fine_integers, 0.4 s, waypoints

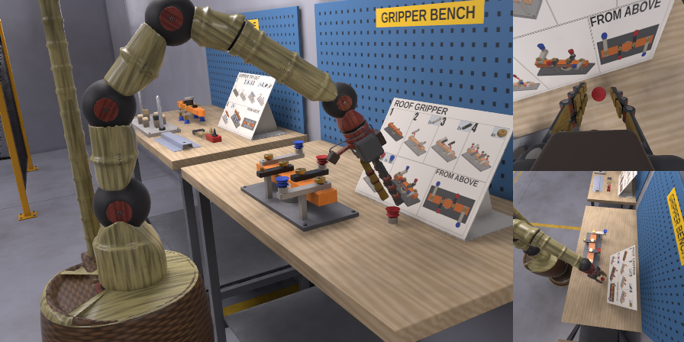R 657 -176 79, 44 -12 -89, -27 -96 0, 49. Base. Camera -117 -1114 521, 39 88 -29, 90 -43 -8
65666,-17572,7889,29714,-4064,7122,4937,0,0,0

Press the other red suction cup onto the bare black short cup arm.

65620,-17502,3797,29723,-4068,7108,4937,-3,0,-1
